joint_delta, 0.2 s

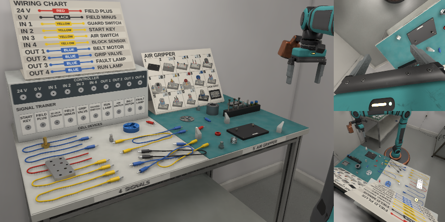R joints 23 -6 97 0 89 -23, 557 -207 223, 0 0 -100, 0 100 0, 110. Base. Camera -397 497 485, 92 -17 -35, -17 -98 2

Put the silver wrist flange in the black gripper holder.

R482490513500498513463 B500500500
